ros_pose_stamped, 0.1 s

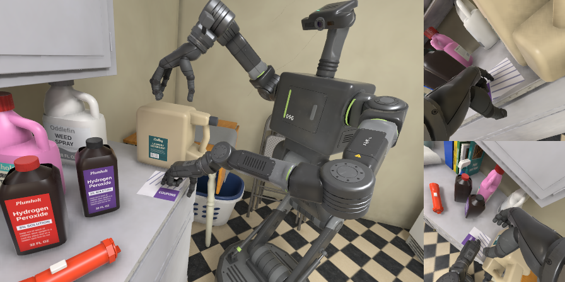R 540 -68 1227, -1 11 -99, 84 -55 -7, 70, tips 15 5 125, 21 89 126, 4 89 125, -12 90 122, -28 92 108. L 511 -86 910, 19 -18 -97, -70 66 -26, 56, tips 15 2 124, 15 -95 126, 6 -43 74, -10 -40 66, -21 -39 59. Camera 765 478 1349, -51 -77 -38, -85 51 11
right_pose: {position: {x: 0.5396, y: -0.0679, z: 1.2269}, orientation: {x: -0.879, y: -0.474, z: -0.021, w: 0.049}}
right_gripper: {position: 0.0697}
right_thumb: {thumb_x: 0.0151, thumb_y: 0.0047, thumb_z: 0.1247}
right_index: {index_x: 0.0210, index_y: 0.0892, index_z: 0.1256}
right_middle: {middle_x: 0.0040, middle_y: 0.0895, middle_z: 0.1253}
right_ring: {ring_x: -0.0124, ring_y: 0.0900, ring_z: 0.1217}
right_little: {little_x: -0.0277, little_y: 0.0916, little_z: 0.1084}
left_pose: {position: {x: 0.5105, y: -0.0858, z: 0.9102}, orientation: {x: -0.392, y: 0.910, z: -0.121, w: 0.052}}
left_gripper: {position: 0.0561}
left_thumb: {thumb_x: 0.0153, thumb_y: 0.0017, thumb_z: 0.1241}
left_index: {index_x: 0.0150, index_y: -0.0954, index_z: 0.1256}
left_middle: {middle_x: 0.0062, middle_y: -0.0434, middle_z: 0.0739}
left_ring: {ring_x: -0.0101, ring_y: -0.0405, ring_z: 0.0656}
left_little: {little_x: -0.0211, little_y: -0.0388, little_z: 0.0593}

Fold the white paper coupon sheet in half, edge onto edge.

right_pose: {position: {x: 0.5402, y: -0.0688, z: 1.2265}, orientation: {x: -0.879, y: -0.474, z: -0.021, w: 0.050}}
right_thumb: {thumb_x: 0.0152, thumb_y: 0.0044, thumb_z: 0.1247}
right_index: {index_x: 0.0210, index_y: 0.0894, index_z: 0.1256}
right_middle: {middle_x: 0.0040, middle_y: 0.0896, middle_z: 0.1253}
right_ring: {ring_x: -0.0125, ring_y: 0.0895, ring_z: 0.1217}
right_little: {little_x: -0.0279, little_y: 0.0917, little_z: 0.1079}
left_pose: {position: {x: 0.5097, y: -0.0786, z: 0.9026}, orientation: {x: -0.389, y: 0.902, z: -0.173, w: 0.074}}
left_gripper: {position: 0.0543}
left_thumb: {thumb_x: 0.0153, thumb_y: -0.0003, thumb_z: 0.1241}
left_index: {index_x: 0.0151, index_y: -0.0945, index_z: 0.1252}
left_middle: {middle_x: 0.0062, middle_y: -0.0434, middle_z: 0.0740}
left_ring: {ring_x: -0.0102, ring_y: -0.0408, ring_z: 0.0657}
left_little: {little_x: -0.0214, little_y: -0.0385, little_z: 0.0593}
